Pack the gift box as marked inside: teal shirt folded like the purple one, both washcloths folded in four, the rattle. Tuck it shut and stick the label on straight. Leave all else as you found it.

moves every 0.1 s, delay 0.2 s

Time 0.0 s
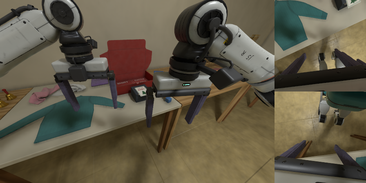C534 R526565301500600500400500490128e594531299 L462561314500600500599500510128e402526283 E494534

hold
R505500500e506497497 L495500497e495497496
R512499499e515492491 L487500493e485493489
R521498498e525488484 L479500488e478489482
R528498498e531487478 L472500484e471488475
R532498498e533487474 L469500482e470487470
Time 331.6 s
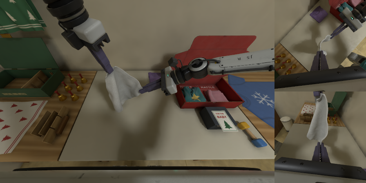C550 R506591330424564511514499599003e609510282 L473557325518596521575500434004e393499277 E500550

R514487502499498492500e499488494 L500505504502513498500
R514487502499498492500e499490495 L500505505502513497500
R514487502499497492500e499491496 L501506505502513497500
R513487503500497492500e499492496 L501506505502513497500
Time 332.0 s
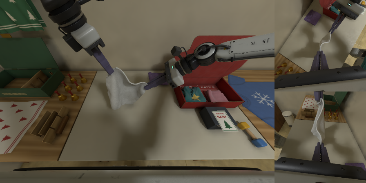C550 R512586331432573508511500599003e608504279 L473560327526595519561500420004e390503277 E500550

R513487502500498492500e499493497 L501506505502513497500
R513487502499498491500e500495497 L502506505502513497500
R513487502499498491500e498496499 L503506505501513497500
R512488502499498492500e498497499 L503506505501513497500
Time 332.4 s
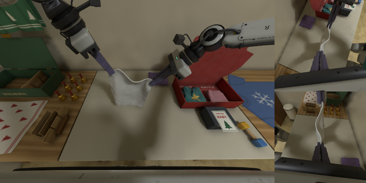C550 R518580332441580505507499600003e608501278 L473563329534593516544500410004e388509278 E500550

R512487502500498492500e498497500 L504505504501513497500
R511488501500498492500e497498501 L504505505501513497500
R511488502500498492500 L504505505501513497500
R510489502499498492500 L504505505501513497500
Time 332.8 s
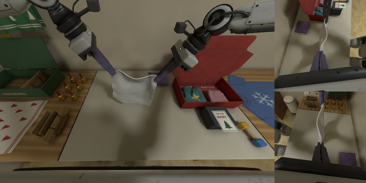C550 R524574333451587503505499600003e607500277 L475565331540591510525499403003e388513280 E500550

R509489502499498492500 L504504505501512497500
R509490502500498493500 L504504504500510497500
R507493501500498495500 L503503503500508498500
R505495501500499497500 L503502501501506499500
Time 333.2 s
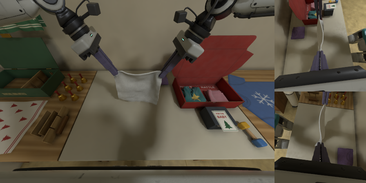C550 R528569334462592501502500600003e603495278 L477567334546589503506500400003e390517283 E500550

R502497501500500498500 Le501499501
L500500500
hold
hold
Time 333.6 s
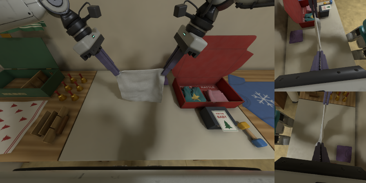C550 R530567334466594501501499600003e602494278 L478568334547588500499500400003e391517284 E500550

hold
L500500500
hold
hold
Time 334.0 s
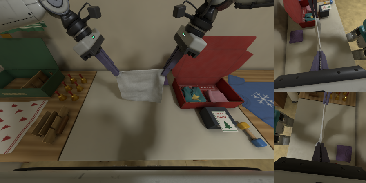C550 R530568334466594501501499600003e602494278 L477568334547588500500500400003e391517284 E500550

hold
hold
hold
hold
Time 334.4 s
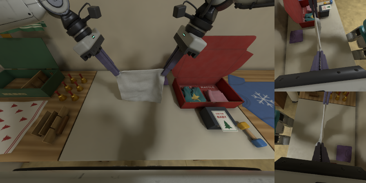C550 R530568334466594501501499600003e602494278 L477568334547588500500500400003e391517284 E500550

hold
hold
hold
hold
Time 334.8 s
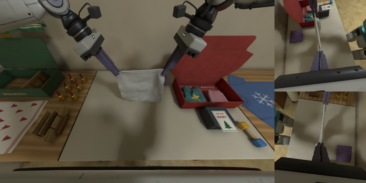C550 R530568334466594501501499600003e602494278 L477568334547588500500500400003e391517284 E500550

hold
hold
hold
hold
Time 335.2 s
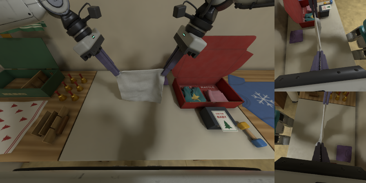C550 R530568334466594501501499600003e602494278 L477568334547588500500500400003e391517284 E500550

hold
hold
hold
hold
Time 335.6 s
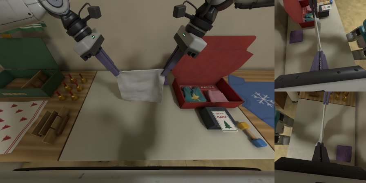C550 R530568334466594501501499600003e602494278 L477568334547588500500500400003e391517284 E500550

hold
hold
hold
hold
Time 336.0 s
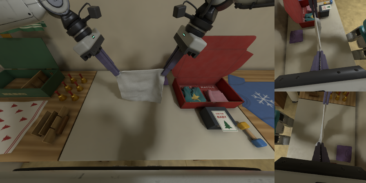C550 R530568334466594501501499600003e602494278 L477568334547588500500500400003e391517284 E500550

hold
hold
hold
R501500506500499500500 L500501507
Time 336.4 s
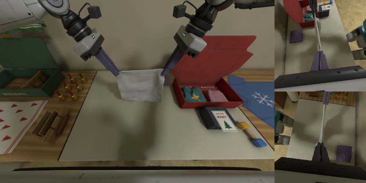C550 R530568334466594501501499600003e602494278 L477568334547588500500500400003e391517284 E500550

R501501513 L500501514
R501504520500500499500 L499503520
R501506523500500498500 L499506522500501500500
R500507523 L499509522e512502509
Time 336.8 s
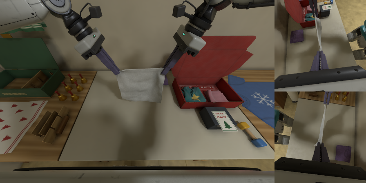C550 R530568338466594501501500600003e599496281 L477568338547588500500500400003e394518286 E500550

R500510521500500499500 L499511521
R500513519 L500513519
R500516517 L501515516
R500518511 L500516510
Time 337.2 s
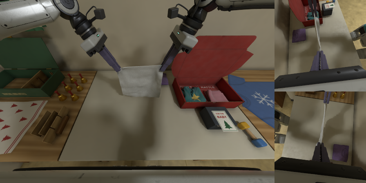C550 R530572348468595500500501600003e594500287 L477572348547588499499500400003e399520291 E500550

R501518503 L500517503
R501515491 L500514492
R501512482 L500512482
R500511476e516502492 L500511476e484501489
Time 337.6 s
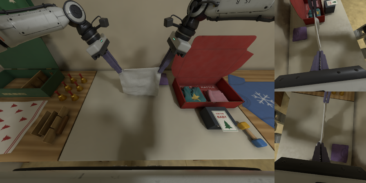C550 R530579351468595500501500600003e594503289 L477579351547588499499500400003e399523291 E500550

R499511475 L499511474e484501489
R500511476 L499511476e485502489
R500511478 L498513478e488503491
R500513479 L499513479
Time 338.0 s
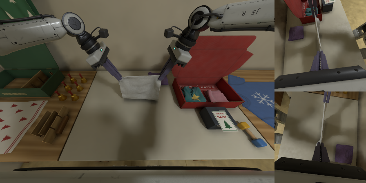C550 R530585341468595501501499600003e600503285 L477584340547588500499500400003e392524287 E500550

R501513480e511506495 L500513479
R501513480e512510496 L500514480
R500513481e510508496 L500514480
R500514481e506504497 L499514481
